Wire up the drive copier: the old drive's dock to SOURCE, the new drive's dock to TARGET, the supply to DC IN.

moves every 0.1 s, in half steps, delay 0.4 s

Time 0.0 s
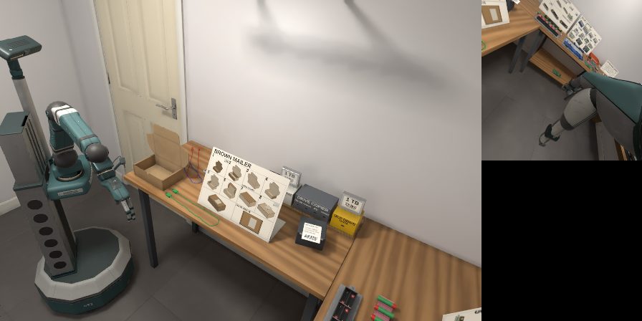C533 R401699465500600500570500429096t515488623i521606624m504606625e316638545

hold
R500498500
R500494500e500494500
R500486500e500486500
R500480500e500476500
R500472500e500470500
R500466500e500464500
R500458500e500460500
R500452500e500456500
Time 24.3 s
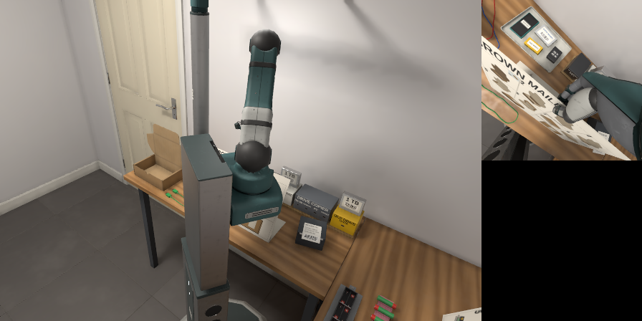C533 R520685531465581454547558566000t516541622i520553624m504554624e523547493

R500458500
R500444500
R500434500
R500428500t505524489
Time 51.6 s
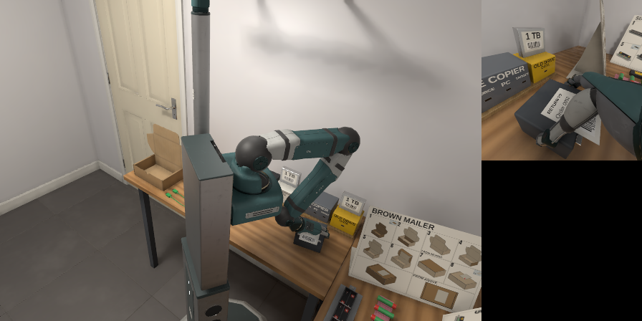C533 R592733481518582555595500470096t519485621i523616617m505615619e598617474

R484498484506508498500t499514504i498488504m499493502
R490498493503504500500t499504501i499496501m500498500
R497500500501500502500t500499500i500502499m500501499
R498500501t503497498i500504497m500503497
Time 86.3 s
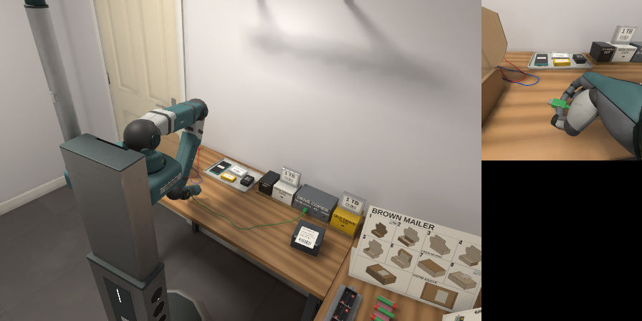C533 R452739541472580553588500547005t518533606i518560608m507545563e462625542

R538490480500514500500
R576480462499530498500
R599478449497538500500
R603484448497540500500
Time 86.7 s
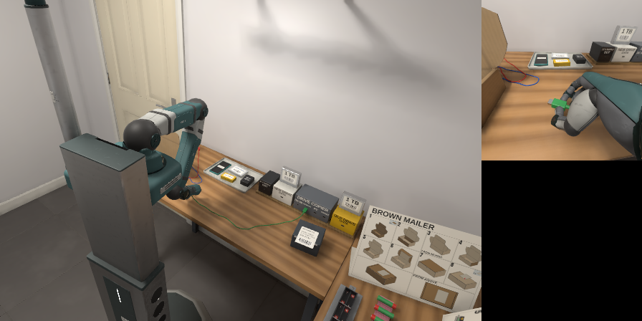C533 R452739541472580553588500547005t518533606i518560608m507545563e462625542

R603486445497540500500
R605486447496538498500
R606486446496536498500
R608486444497536500500
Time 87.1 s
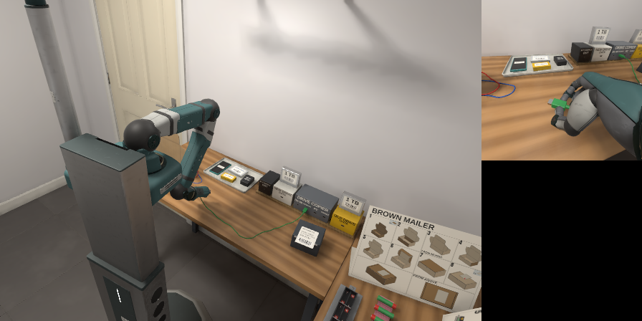C533 R467736534483581557596500529005t518533606i518560608m507545563e475622535

R606484446497534500500
R606484446497532500500
R605486444497528500500
R605486444497526500500
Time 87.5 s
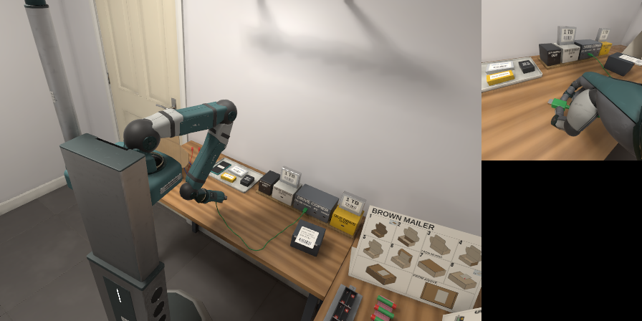C533 R488733524498582558600500503005t518533606i518560608m507545563e493616519

R606484446497524500500
R607484443496522501500
R607484443496520501500
R607484443497520500500
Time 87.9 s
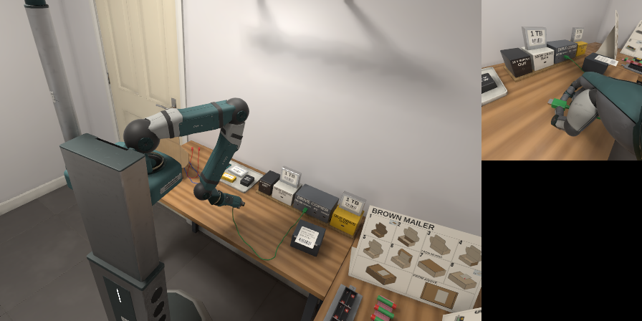C533 R510730513511583555598500481005t518533606i518560608m507545563e503607502

R606484446497518500500
R605486444496516501500
R605484444497514502500
R605484444498514501500
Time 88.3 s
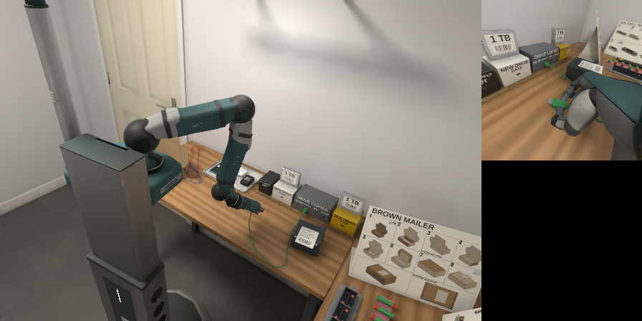C533 R532727503519584551594500466005t518533606i518560608m507545563e508599488

R607484443497512500500
R601486445497510500500
R576488458498508501500
R546492472
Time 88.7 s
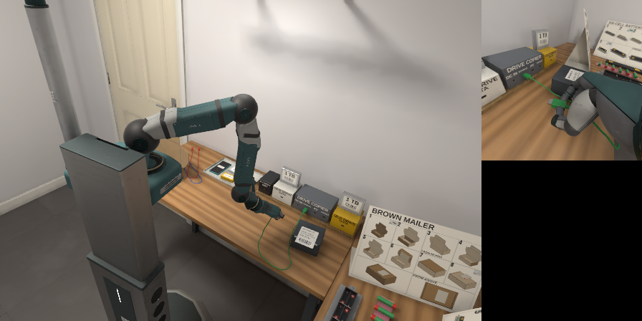C533 R554724492523585548590500456005t518533606i518560608m507545563e509594477

R519496486
hold
R500500497500500500500
hold
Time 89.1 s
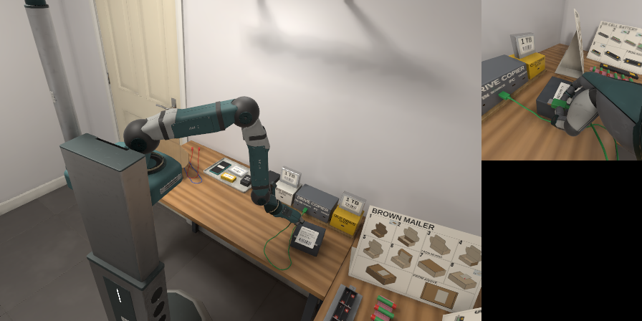C533 R571722484526585545587500450005t518533606i518560608m507545563e510593470

hold
B501500498
B510500489
B524499473
R501502502 B538499458
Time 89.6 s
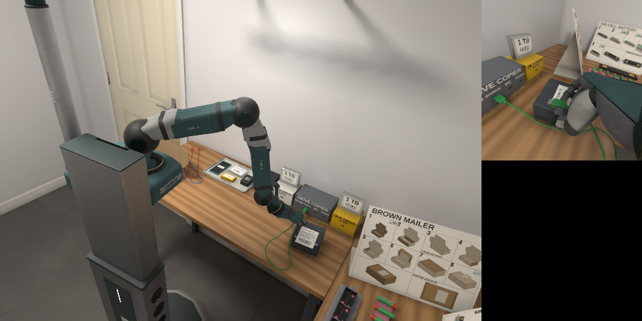C533 R574721482526586544586500449005t518533606i518560608m507545563e510593469

B544498453
R503502500 B540499458
B526499471
hold
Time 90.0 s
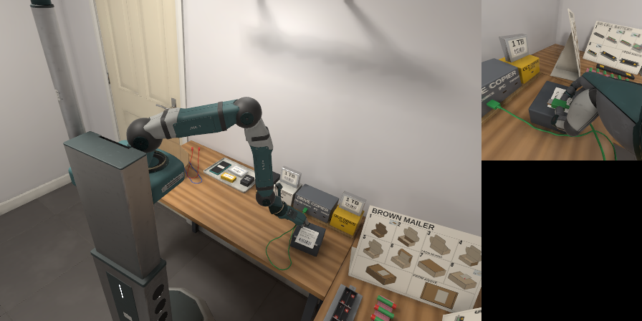C533 R578721479529586543583500445005t518533606i518560608m507545563e512593470

R496496498
hold
hold
hold
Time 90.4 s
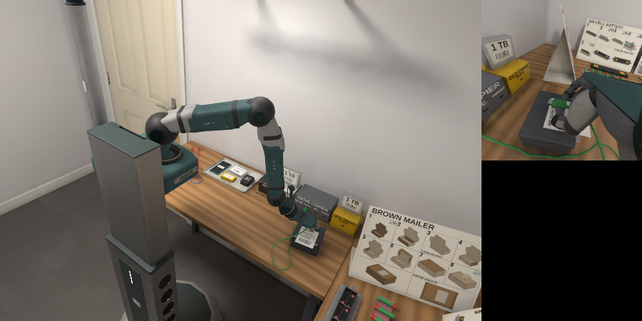C533 R587722476532586540578500437005t518533606i518560608m507545563e522593472

hold
hold
hold
hold
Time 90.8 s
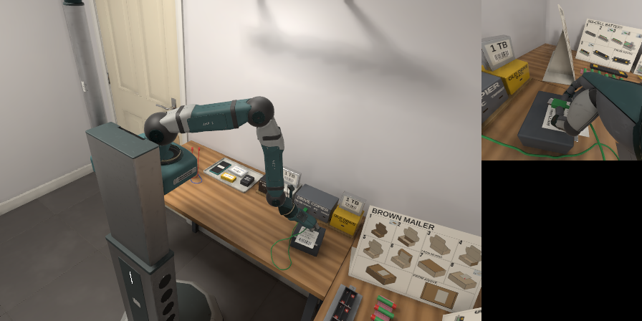C533 R587722476533586540578500437005t518533606i518560608m507545563e522593472

R544512513500498497500
R588522526504498495500
R611528534505496494500
R611528534505498494500
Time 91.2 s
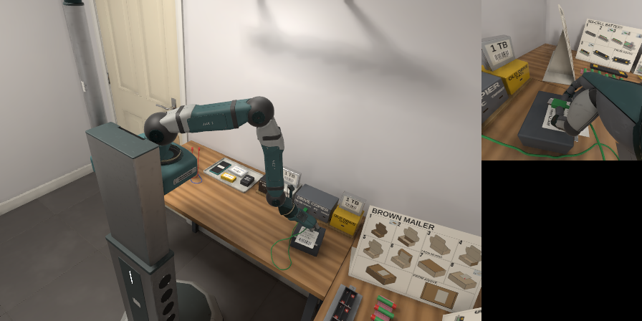C533 R587721476533586540578500437005t518533606i518560608m507545563e522593472

R609528532504498492500
R607528532504498492500
R598542530503498493500
R584554524504498495500
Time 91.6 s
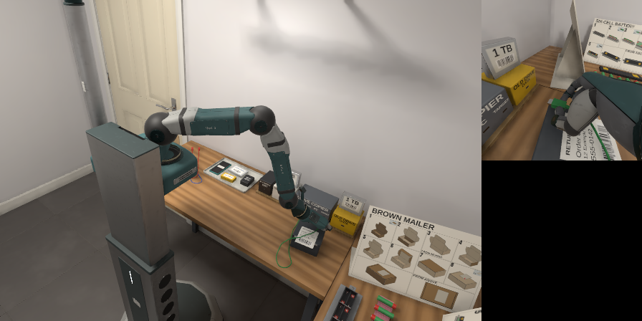C533 R601725480534584542579499438005t518533606i518560608m507545563e524602475

R551552515
R519538506
R502522499500500497500
R499512498
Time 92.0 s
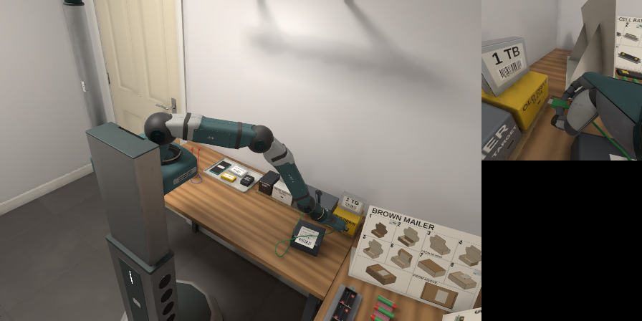C533 R625734488537581545580498440005t518533606i518560608m507545563e525622479

R500504497
hold
hold
hold
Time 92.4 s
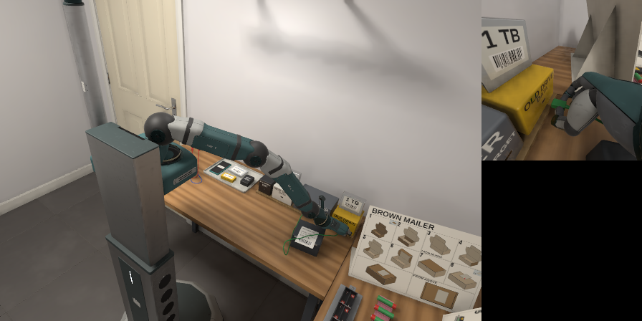C533 R629740489538580546580497440005t518533606i518560608m507545563e523638480

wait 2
R504500509502500499500
R508500514503500498500
R508500514
R506500508
R505500506
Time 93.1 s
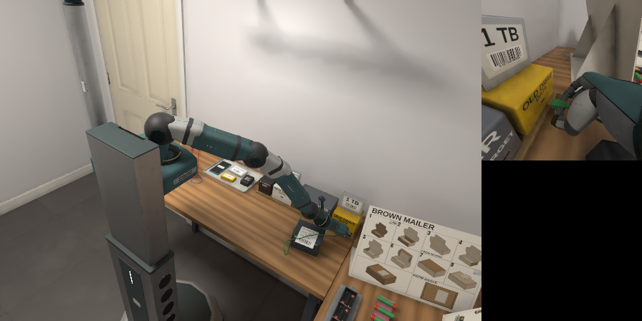C533 R629741489538580546580497440005t518533606i518560608m507545563e523639479

R502500506
R502498506
R504498505500500500500
R504500505
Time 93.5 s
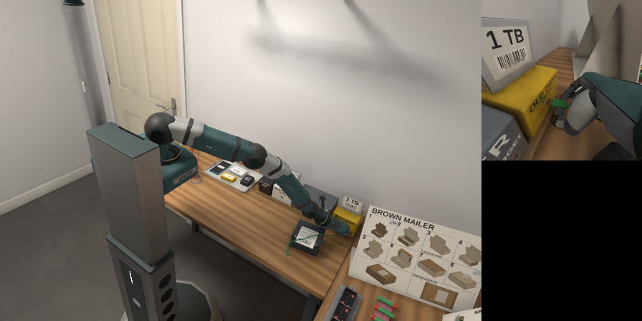C533 R631741491539579547580497440005t518533606i518560608m507545563e522641480

hold
hold
hold
hold
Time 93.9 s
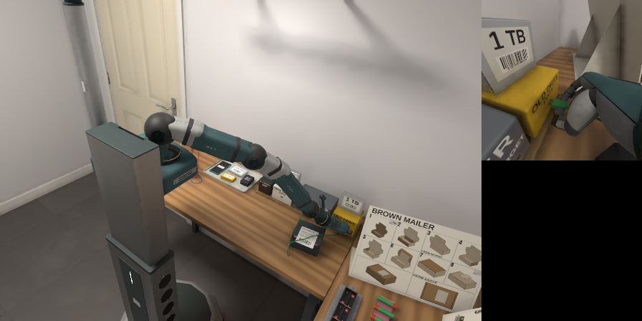C533 R631741492538579547580497440005t517533606i518560608m507545563e522642481

hold
hold
hold
R501500502500500503500t500508496i502490495
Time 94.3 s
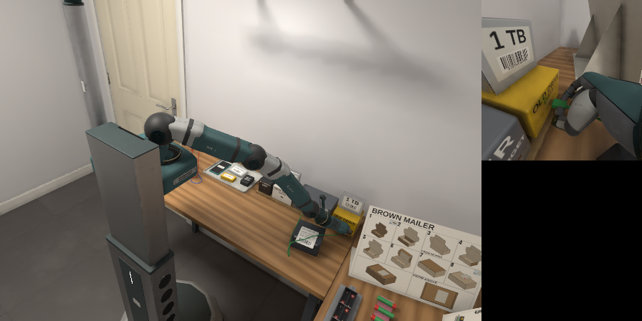C533 R631741492538579548580498440005t517533606i518560608m507545563e522642481

Rt501513493i503486492
R504498505t501515492i503484491
R504498509t502516492
R505500511500498500500
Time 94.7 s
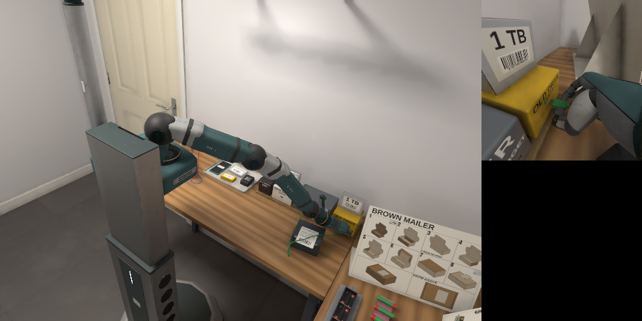C533 R631741492538579548580498440005t517533606i518560608m507545563e522642481

R507500513i501483490
R508500514
R509500516500498500500
R509500516
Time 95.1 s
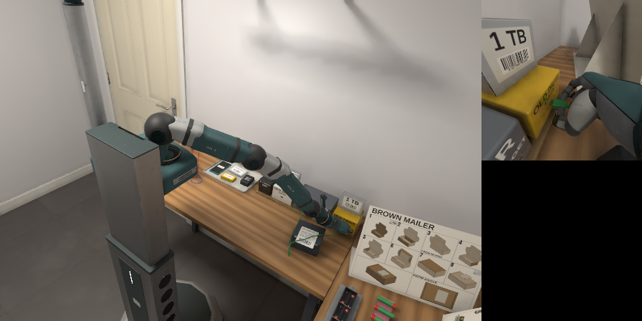C533 R632741493537580548580499440004t516533606i520560608m507545563e522643481

R508500514
R505500511
R502500506
hold
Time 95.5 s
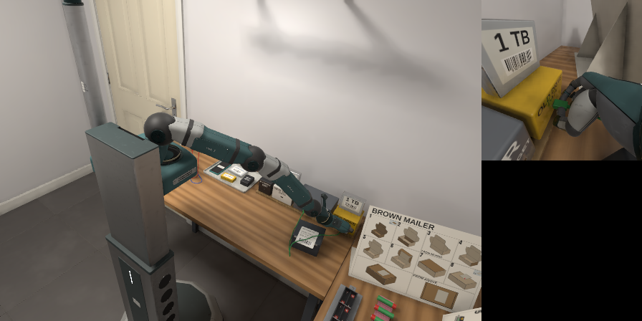C533 R632741494537579548580499440004t514534606i519561608m507545563e521645482

R500500503
R501500502
hold
hold
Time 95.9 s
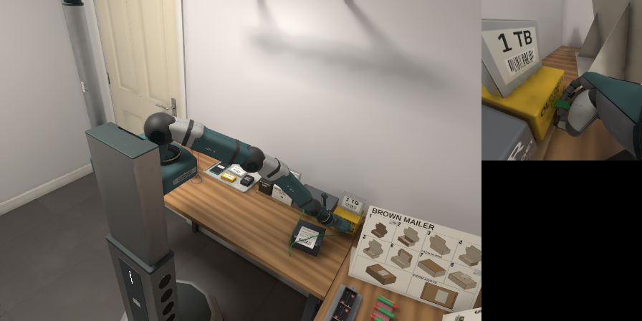C533 R633741495537579548580499440004t514534606i519561608m507545563e521645482

Rt504512494i502487492
Rt501504498i500495498
Rt499499500i499501500
Rt499496502i499503500
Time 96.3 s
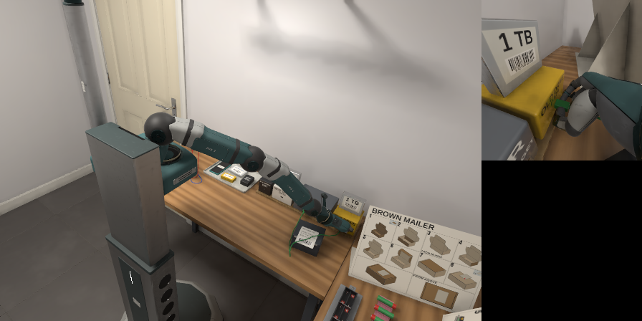C533 R633741495537579548580499441004t515533606i519560608m507545563e521645482

Rt499494501i499505500
Rt500495501
Rt501499499i499503500m500499503
Rt502500499m500499506
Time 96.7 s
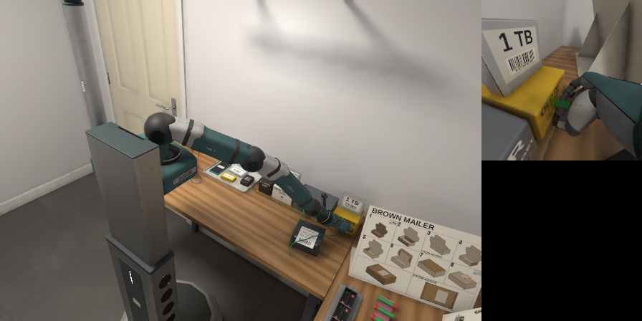C533 R633741495537579548580499441005t515533606i519561608m507545563e521645482

Ri499501499
R498500497t502500500i499500499m500500506
R496498495m500500502
R496484495m500500505
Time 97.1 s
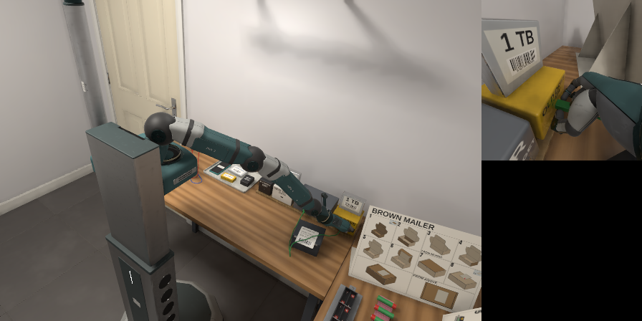C533 R633741495537580548581499441012t515528607i519566608m507545563e521645482

R498470494500502500500
R499460481
R498460470500504500500
R500460456500506500500
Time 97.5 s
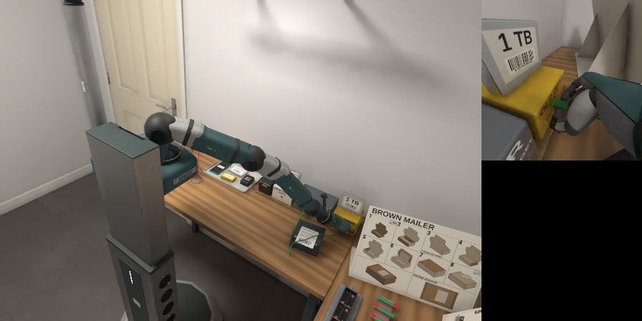C533 R632740494537580548580499441012t517528606i517566608m507544570e521644482

R500462448501508502500
R500470456501506502500
R499480471500504500500
R499492486
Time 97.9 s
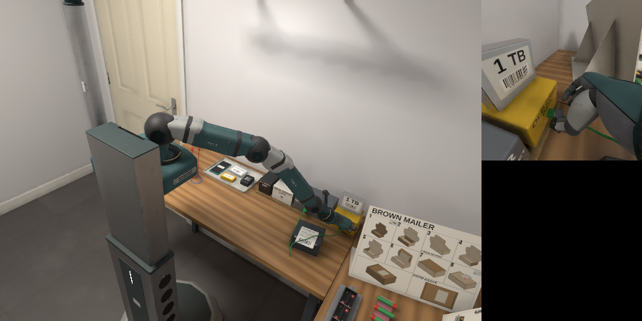C533 R632733490538579547579498439012t517528606i517566608m507544574e524634480

R501496494
hold
hold
R500498500
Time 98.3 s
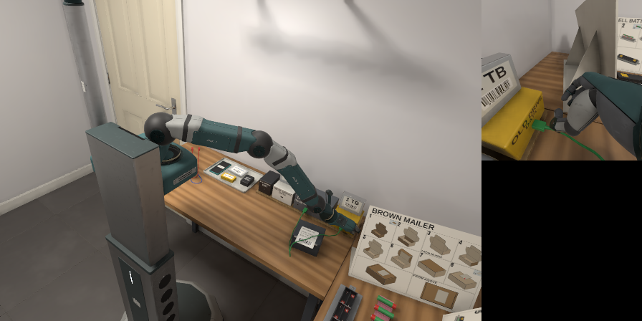C533 R632728482540579546576499435012t517528606i517566608m507544574e525626477

hold
R493498500t500499500
R456496504500498503500
R415490509498498504500t500499500i500501500
R392486511497496502500t500499500
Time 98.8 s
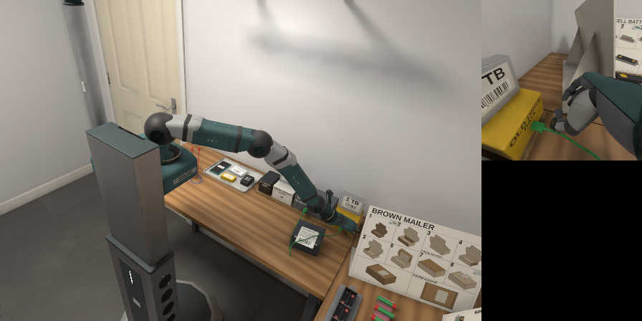C533 R632727482540579545576498435012t517528606i517566608m507544574e525625476

R386486513495496504500t500499500i500502500
R390488515496494505500t500499500
R390488515496494505500t500498500
R388488516t500499500
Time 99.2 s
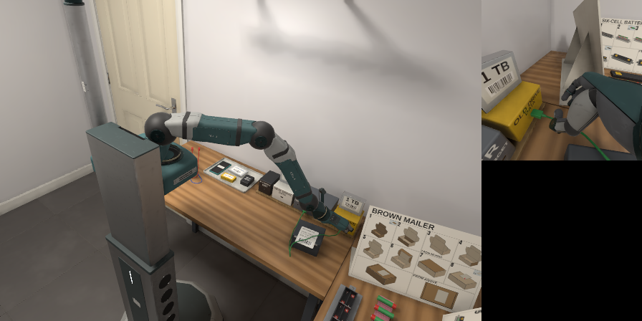C533 R621726482539580545577499436013t517527606i517567608m507544574e525617476

R388488516498496504500t500498500i500501500
R388488516496494505500t500499500
R390488515496494505500t500499500i500501500
R390488515497494502500
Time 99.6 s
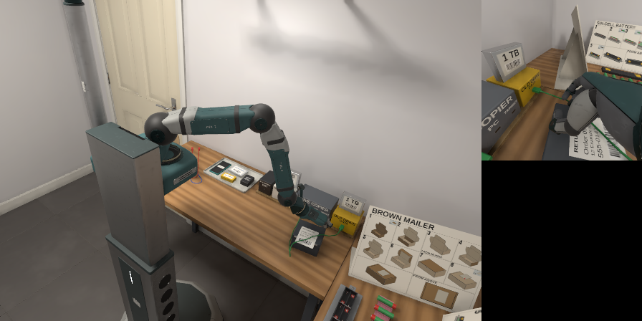C533 R598723484536583544579499439015t517526606i517568608m507544574e524601477

R388488516497494502500t499499500i499501500
R388488516498494504500
R390486515498494504500t500498500i500502500
R387488515498492504500
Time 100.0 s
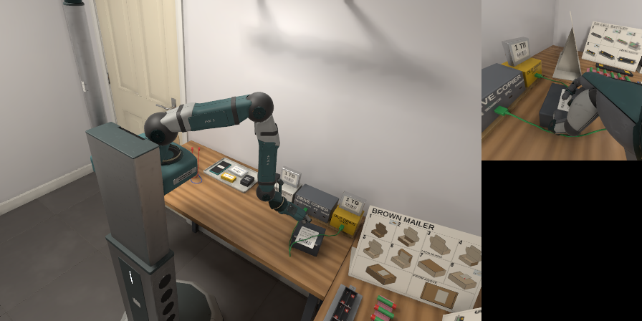C533 R576720486532584543581499441017t517525606i517569608m507544574e522592478

R387488515497492502500
R390488515497492502500t500499500i500501500
R397490515498492504500
R434494511
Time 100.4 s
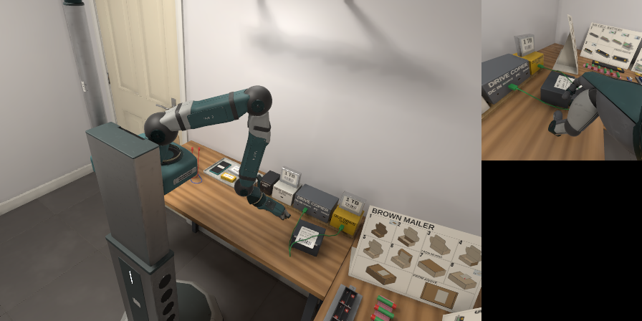C533 R556718488529586543583499444018t517524606i517570608m507544574e520587480

R472498505
hold
hold
hold
